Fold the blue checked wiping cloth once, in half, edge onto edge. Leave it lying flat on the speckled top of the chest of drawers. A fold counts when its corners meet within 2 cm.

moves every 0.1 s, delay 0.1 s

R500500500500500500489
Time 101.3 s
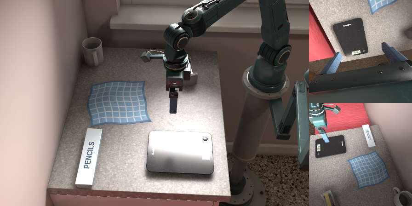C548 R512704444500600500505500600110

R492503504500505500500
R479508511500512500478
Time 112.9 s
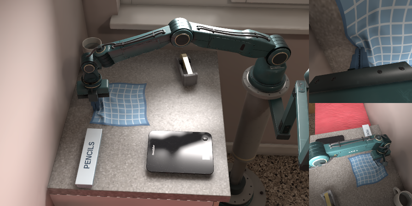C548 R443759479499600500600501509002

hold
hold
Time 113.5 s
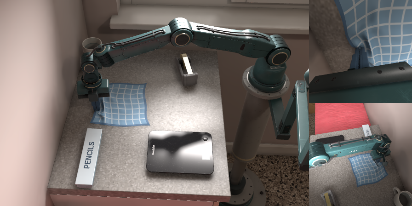C548 R444758479500600500600500509002

R512486501
R514489500
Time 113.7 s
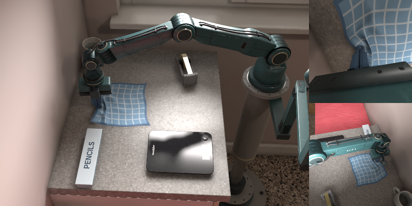C548 R447754480500600500600500509002

R514491500
R510495500
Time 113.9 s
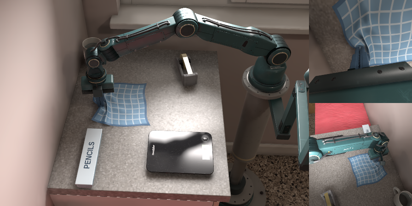C548 R449753480500600500600500509002

hold
R501500500
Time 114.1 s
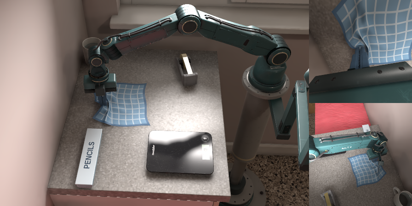C548 R451752480500600500600500509002

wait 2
R511498501
R522497502
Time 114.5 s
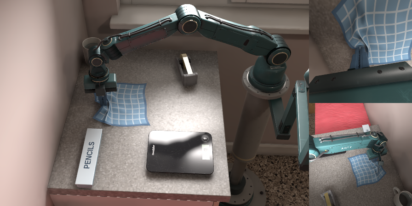C548 R451752480500600500600500509002

R532494502
R537493502
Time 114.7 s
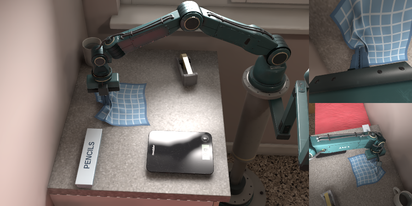C548 R456751480500600500600500509002

R540492502
R541492502
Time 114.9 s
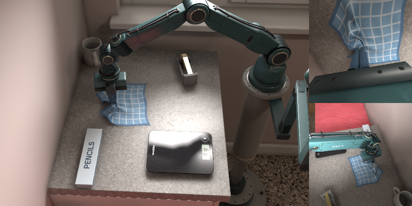C548 R463750481500600500600500509002

R539491502
R533492502
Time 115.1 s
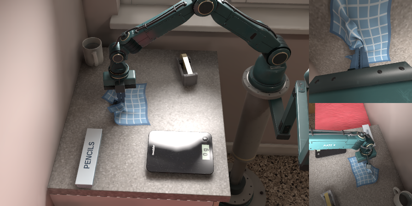C548 R469749481500600500600500509002

R521495501
hold
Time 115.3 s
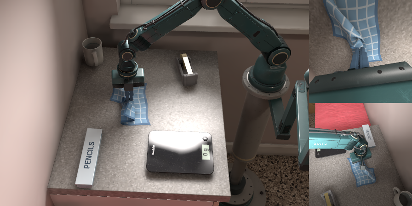C548 R476747481500600500600501509002

hold
hold
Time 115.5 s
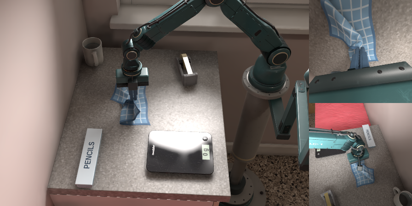C548 R479746482500600500600500509002

hold
hold
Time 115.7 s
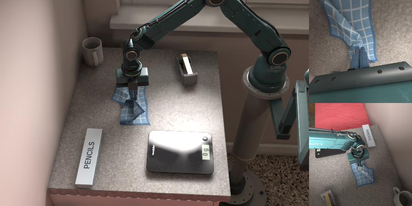C548 R479746481500600500600500509002

hold
hold
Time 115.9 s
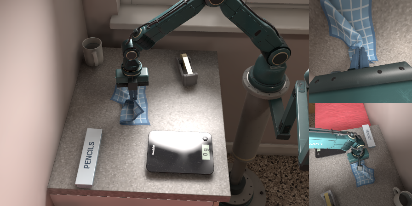C548 R478746482500600500600500509002

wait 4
R503494501500507500500
R505488501500514500500
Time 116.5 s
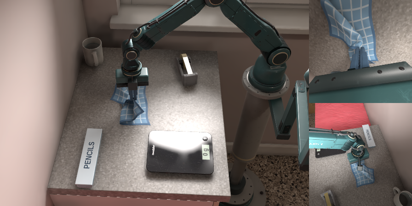C548 R478746482500600500600500509002

R507484501500519500500
R509486500500520499500
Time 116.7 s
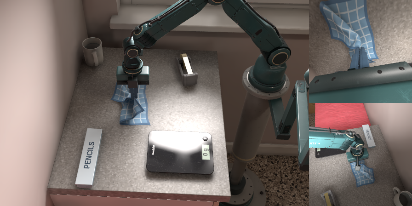C548 R480744482500600500600500498002

R510487500500520499500
R510489501500518500500
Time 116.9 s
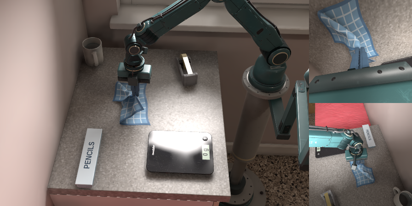C548 R482740482500600500598500481002

R506493501500511500500
R503497500
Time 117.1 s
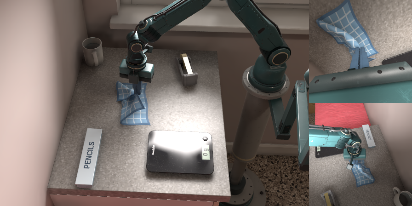C548 R483739482500600500596500472002

R500499500500501500500
R500500500
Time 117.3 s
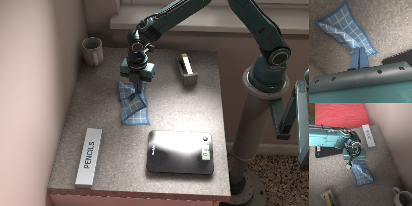C548 R484738482500600500596500471002

hold
hold
hold
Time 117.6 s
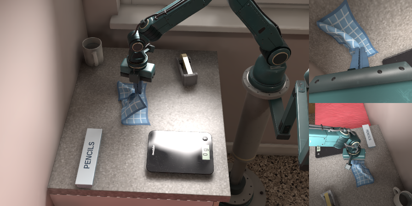C548 R484739482500600500596500471002

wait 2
R504506496500495510500
R508511492500490519500
R512515490501487525500
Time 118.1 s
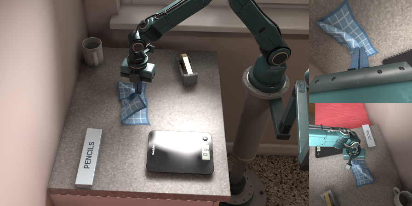C548 R484740481493600499597507475002

R511515492501487526500
R510515495502487526500
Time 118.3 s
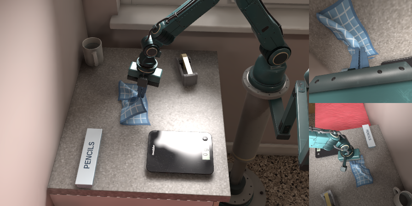C548 R486743479476597499596524483002

R508513498503488525500
R506513499504488524500
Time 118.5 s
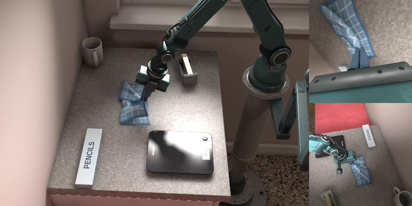C548 R488746479460591497591540492002

R504514500504490521500
R504515500504492518500
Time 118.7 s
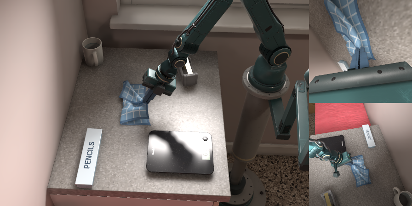C548 R489748479449586496586551498002

R503515500502496512500
R503513500501498507500
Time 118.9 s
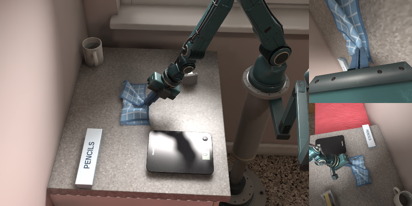C548 R490751479439579495579561505002

R501508500
R501504499
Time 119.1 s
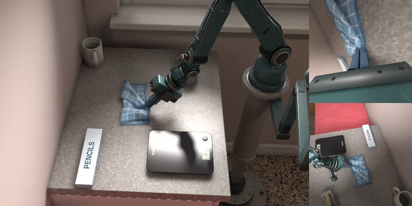C548 R491753479435576495576565506002

R500501500
hold
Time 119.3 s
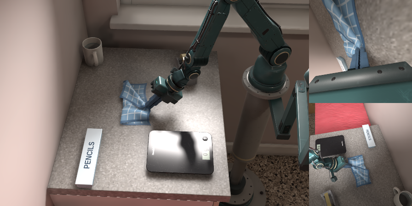C548 R491754479435576495575566506002

hold
hold
R500491498500500498500
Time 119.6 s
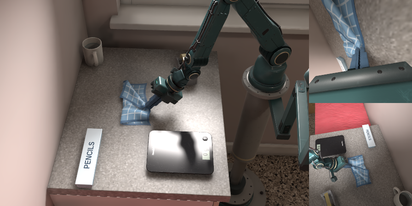C548 R491754479435576495575565506002

R501483496500500496500
R501481493500500496500
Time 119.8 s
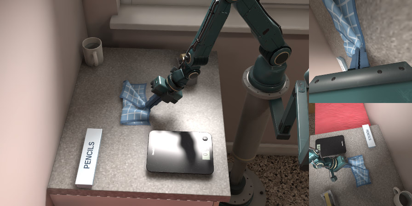C548 R491751478437577495577564506002

R502487491500500497500
R503494486
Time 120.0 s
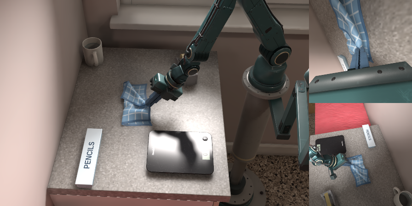C548 R492749476438579495578562506002

R504498484
R503503488500500501500
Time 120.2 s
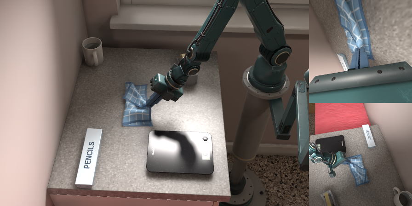C548 R492748474439579495579561506002

R501508496500500502500
R500513502500500503500
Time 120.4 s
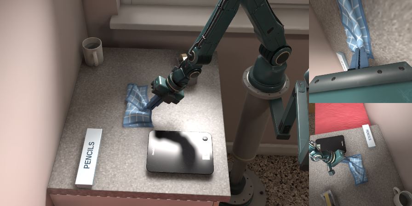C548 R493749472438578495578562506002

R500514506500500503500
R500512511
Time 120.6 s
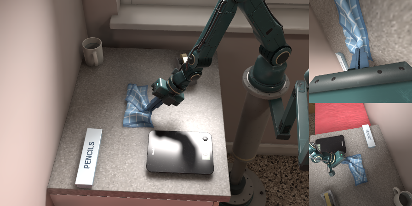C548 R493751473437577495577564506002

R499508514500500502500
R499505516
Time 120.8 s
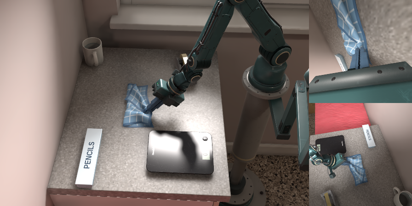C548 R492754476436576495576565506002

R499504515
R500502510500500501500
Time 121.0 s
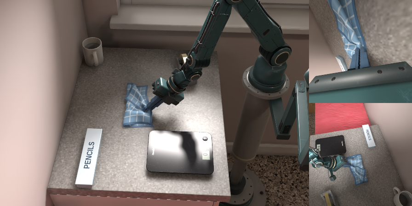C548 R492754478435576495576565506002

R500501504
hold
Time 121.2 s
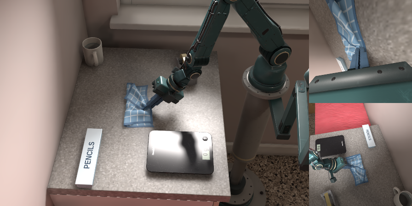C548 R492755480434575495575566506002

hold
hold
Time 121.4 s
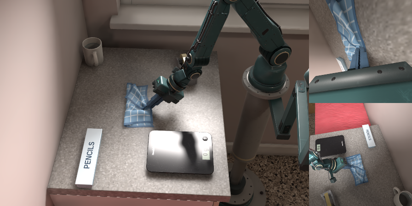C548 R492755480434575495575566506002

hold
R500500500499499500520
R500500500498499500500
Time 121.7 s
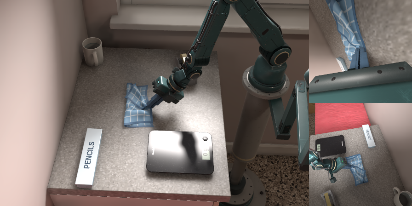C548 R492755480435575495575566506002

R501500500498499499500
R502500500499500498500
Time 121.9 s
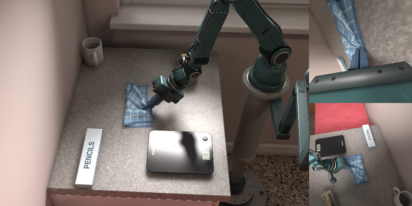C548 R492755480435575493575566506002

R503501500500500496500
R504502500501500494500
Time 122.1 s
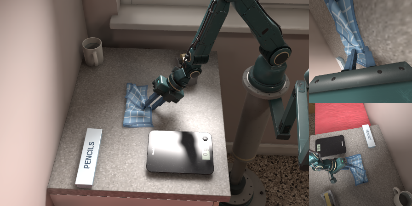C548 R493755480436577493576564505022

R507502501501500489500
R511503502502500484500
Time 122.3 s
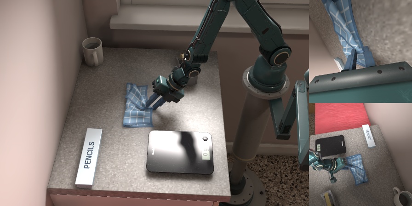C548 R494756480442581494581559506022

R514503502502500479500
R514502501503500476500
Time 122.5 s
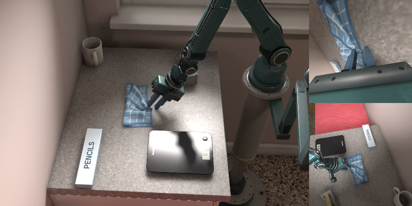C548 R496756480449586494586551507022

R511495501502500479500
R508488501502500484500
